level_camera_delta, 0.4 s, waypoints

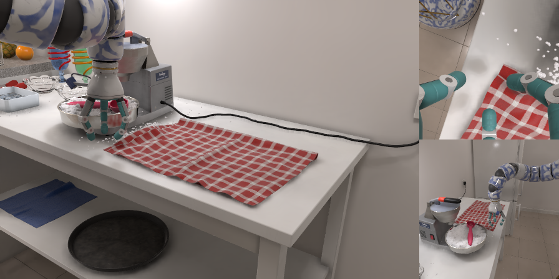R -251 346 920, -5 100 -5, 67 7 74, 51, tips 0 -38 147, 27 15 147, -27 16 147. Camera 406, 1 36 93, 100 -3 0

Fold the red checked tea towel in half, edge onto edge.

R497512499497509502461t500517496i485491494m515491494
